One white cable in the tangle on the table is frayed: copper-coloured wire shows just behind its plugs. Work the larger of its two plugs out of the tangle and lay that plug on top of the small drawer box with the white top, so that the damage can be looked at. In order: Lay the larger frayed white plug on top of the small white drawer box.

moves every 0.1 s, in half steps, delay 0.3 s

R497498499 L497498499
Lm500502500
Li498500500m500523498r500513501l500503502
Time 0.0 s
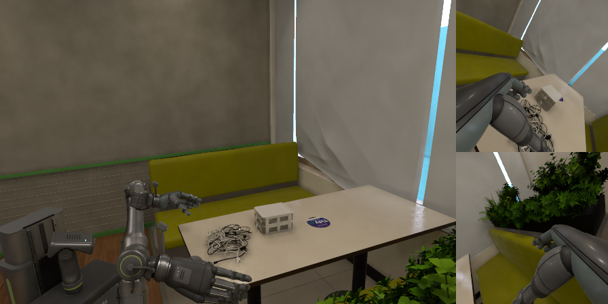C514 R494625419562552558572489432114t518487647i525624648m505625649r485625645l467623622e432681381 L455640562588542477475500403114t518513647i525376648m505376649r485375645l467377622e369641621

Li495500500m500552482r500549492l502526508
Li494500499m502562455r502569465l507563495
Lm503543450r503555438l509570461
Lm502517467r502524447l505542446
Lr501504473l501510460
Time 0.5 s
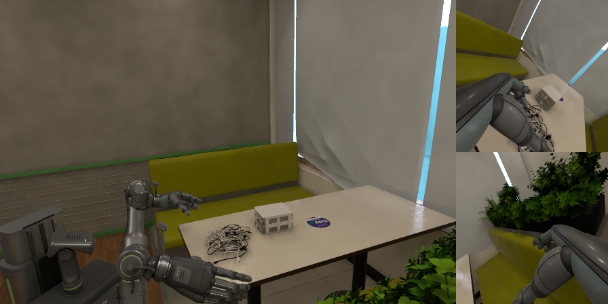C514 R494625419562552558572489432114t518487647i525624648m505625649r485625645l467623622e432681381 L455640562588542477475500403091t518513647i520377648m505431627r485429632l470413630e369641621

R497498499 Lm500501493l500499485
Lm500500494l500498495
Lm500500496l501499497
hold
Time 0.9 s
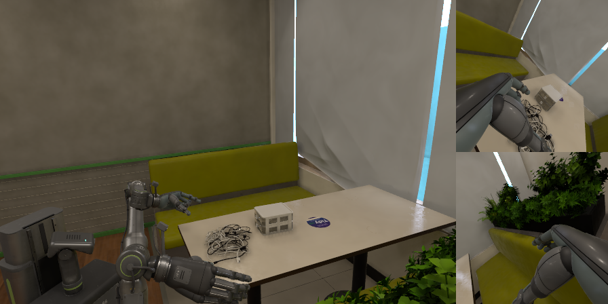C514 R494625419562552558572489432114t518487647i525624648m505625649r485625645l467623622e432681381 L455640562588542477475500403083t518513647i519376647m507448592r488453579l474454574e369641621

hold
R497494499 L497492499l500500499
R497486499e500490500 L497484499e503486501
R496474498e500478500 L497474499e503474501
R496462498e500466500 L496462498e505462501
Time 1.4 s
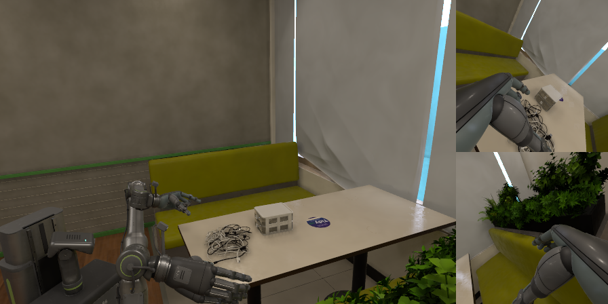C514 R494625419562552558572489432114t518487647i525624648m505625649r485625645l467623622e432681381 L455640562588542477475500403083t518513647i519376647m507448588r488453579l475453571e369641621

R496452498e500456500 L496454498e505452501
R497442499e501446502 L499442498e502444499
R497432499e499436503 L497434499e497440495
R497432499e499436503 L497432499e495440496
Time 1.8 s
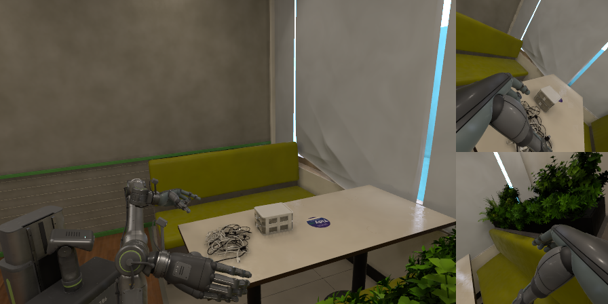C514 R494620419562552558572489432114t518487647i525624648m505625649r485625645l467623622e431676381 L455635562588542477475500403083t518513647i519376647m507448588r488453579l474453571e369636621

R497434499e498438501 L497434499e495440496
R497442499e500446500 L497440499e502444499
R497444499e500448500 L497442499e503444501
R497444499e500448500 L497442499e504444500
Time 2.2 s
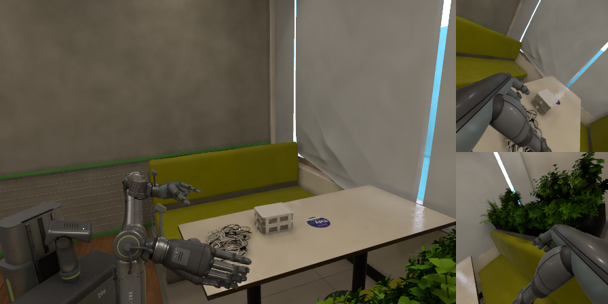C514 R494610419562553558572489432114t518487647i525624648m505625649r485625645l467623622e431666381 L455625562588542477475500403083t518513647i519376647m507448588r488453579l474453571e368627620

R497444499e500448500 L497444499e505444501
R496442498e500446500 L497442499e503444501
R496442498e500448500 L497444499e504444500
R496444498e500448500 L496444498e504444500
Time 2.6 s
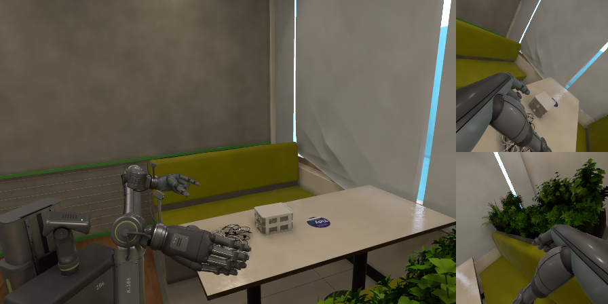C514 R494601419562552558572489432114t518487647i525624648m505625649r485625645l467623622e431657381 L455616562588542477475500403083t518513647i519376647m507448588r488453579l474453571e367618620

R497442499e501446502 L496442498e503442501
R497442499e501446502 L496442498e505442501
R497440499e501444502 L497440499e505442501
R497442499e501446502 L497442499e505442501
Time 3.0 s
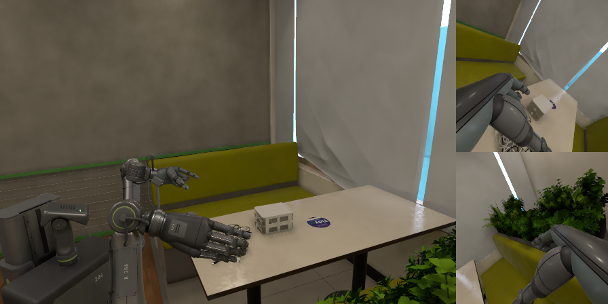C514 R494592419562552558572489432114t518487647i525624648m505625649r485625645l467623622e431648381 L455607562588542477475500403083t518513647i519376647m507448588r488453579l474453571e367609620

R497440499e501446502 L497440499e504442500
R497440499e500444500 L497440499e502442499
R496442498e500446500 L497442499e503444501
R495446499e500450500 L497446499e505446501
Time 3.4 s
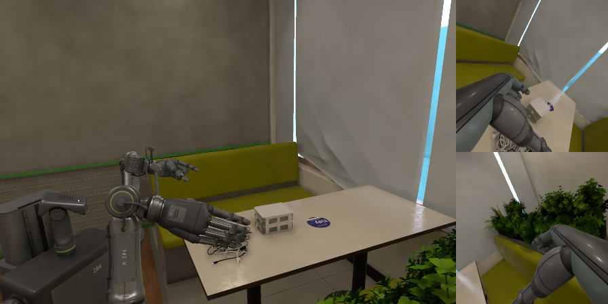C514 R494583419562552558572489432114t518487647i525624648m505625649r485625645l467623622e431639381 L455598562588542477475500403083t518513647i519376647m507448588r488453579l474453571e367600620

R496446498e500450500 L496446498e505446501
R497446499e501450502 L496444498e505444501
R497442499e501446502 L496442498e504442500
R496440500e501444502 L497440499e505442501
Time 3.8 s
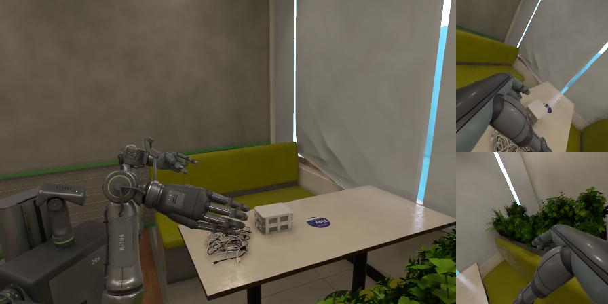C514 R494573419562552558572489432114t518487647i525624648m505625649r485625645l467623622e431630381 L455589562588542477475500403083t518513647i519376647m507448588r488453579l474453571e368591620

R496440500e501444502 L497440499e504442500
R497440499e501444502 L497440499e504442500
R496442498e500446500 L497442499e505442501
R496446498e500450500 L496444498e508444502
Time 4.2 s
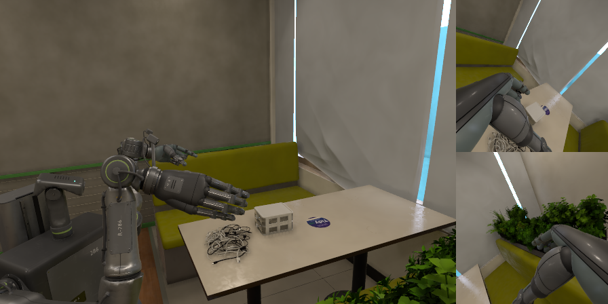C514 R494565419562552558572489432114t518487647i525624648m505625649r485625645l467623622e431621381 L455581562588542477475500403083t518513647i519376647m507448588r488453579l474453571e368582620

R496452498e503456501 L496450498e513446506
R497460499e503464501 L496460498e513454506
R497470499 L497470499e512466504
R497482499
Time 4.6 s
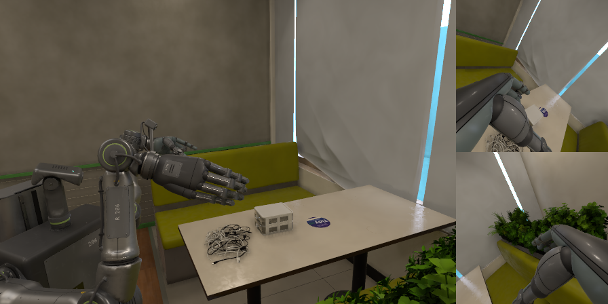C514 R494557419562552558572489432114t518487647i525624648m505625649r485625645l467623622e431613381 L455572562588542477475500403083t518513647i519376647m507448588r488453579l474453571e368573621

hold
hold
hold
hold
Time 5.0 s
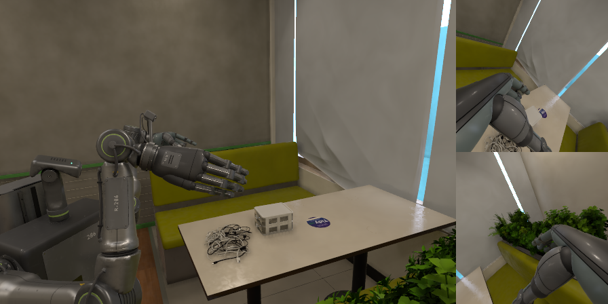C514 R494553419562553558572489432114t518487647i525624648m505625649r485625645l467623622e432609381 L455569562588542477475500403083t518513647i519376647m507448588r488453579l474453571e369569621

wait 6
R496494498 L496494498
R496488498e501492502 L496488498e504490500
R495478499e501484502 L496480498e505480501
R496468500e501472502 L496468500e508470502
R496458500e501462502 L496458500e508460502
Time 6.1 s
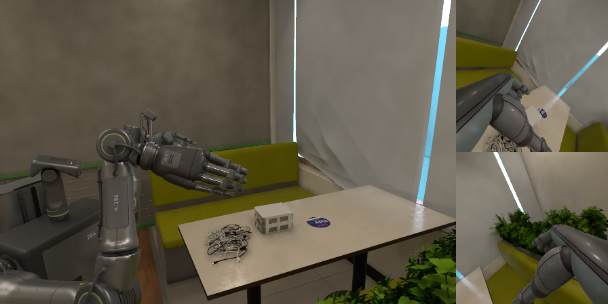C514 R494553419562552558572489432114t518487647i525624648m505625649r485625645l467623622e431609380 L455568562588542477475500403083t518513647i519376647m507448588r488453579l474453571e368569621

R497448499e501452502 L497446499e504450500
R496436498e500440500 L496436498e498442497
R496430498e498434501 L496430498e494438494
R496434498e499438503 L495434499e498440497
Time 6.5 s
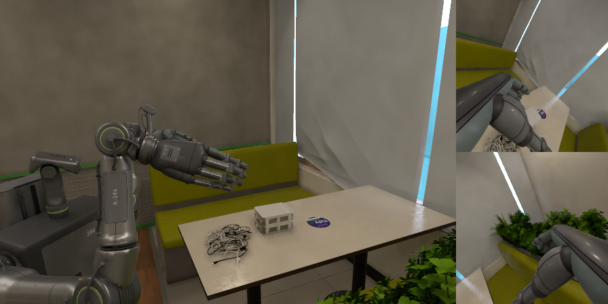C514 R494548419562552558572489432114t518487647i525624648m505625649r485625645l467623622e431603381 L455563562588542477475500403083t518513647i519376647m507448588r488453579l474453571e369563621

R496436500e501440502 L495436499e501440497
R497440499e501444502 L497440499e505440501
R497440499e501444502 L497440499e505440501
R496440498e500444500 L497440499e505440501
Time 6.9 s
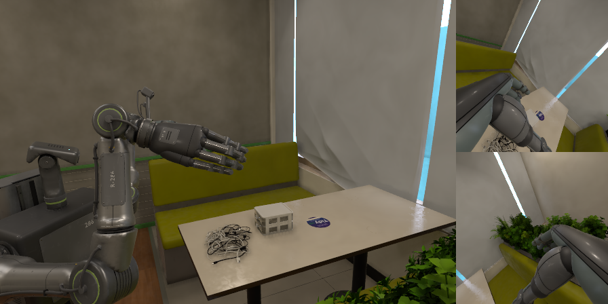C514 R494538419562552558572489432114t518487647i525624648m505625649r485625645l467623622e431593381 L455553562588542477475500403083t518513647i519376647m507448588r488453579l474453571e367554620

R495440499e500444500 L496438498e504440500
R495438499e500442500 L496436498e502440499
R495440499e501444502 L496440498e504442500
R496442498e501446502 L496442498e505444501
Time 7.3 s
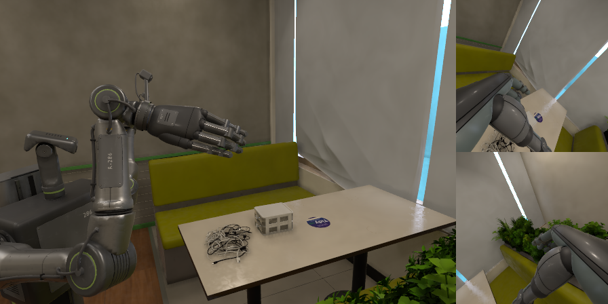C514 R495529419562553558572489432114t518487647i525624648m505625649r485625645l467623622e431583381 L455544562588542477475500403083t518513647i519376647m507448588r488453579l474453571e367544620

R497442499e501446502 L497442499e505444501
R497446499e501450502 L497446499e508446502
R497442499e501448502 L496444500e504444500
R495444499e501448502 L495444499e505444501
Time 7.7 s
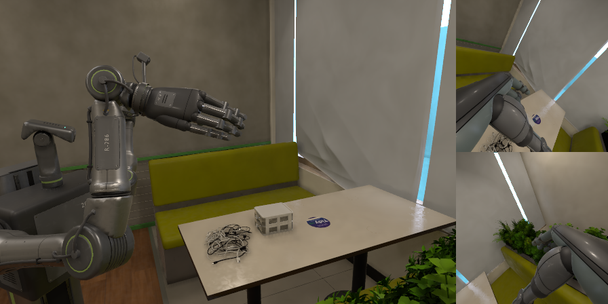C514 R494519419562552558572489432114t518487647i525624648m505625649r485625645l467623622e431574381 L455535562588542477475500403083t518513647i519376647m507448588r488453579l474453571e367535620

R496440498e500446500 L495440499e504442500
R495440499e500444500 L496440498e504440500
R496442498e501448502 L496442498e507442500
R496440498e501444502 L496440498e504442500
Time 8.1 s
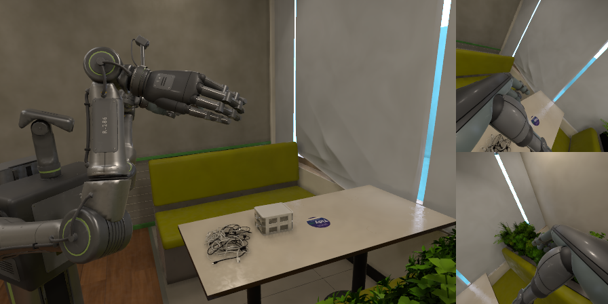C514 R494511419562552558572489432114t518487647i525624648m505625649r485625645l467623622e431565381 L455526562588542477475500403083t518513647i519376647m507448588r488453579l474453571e367526620

R496442498e501446502 L497440499e505442501
R496442500e501446502 L497442499e505444501
R495446499e501450502 L495446499e507446500
R495444499e501448502 L495444499e505444501
